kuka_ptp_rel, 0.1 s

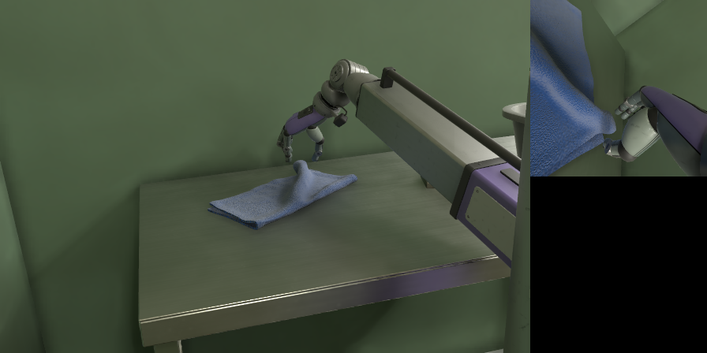R joints -54 108 288 24 -72 -65, 491 720 46, 32 16 -94, -37 93 3, 48, tips 15 16 122, 21 79 124, 4 79 123, -12 79 119, -28 81 107. Torso joints 398. Camera -543 153 388, 80 52 -31, 53 -85 -6

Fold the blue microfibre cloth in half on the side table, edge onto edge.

PTP_REL {A1 0.01, A2 -0.31, A3 -1.3, A4 0.05, A5 0.28, A6 -0.15}
GRIP(48.3)
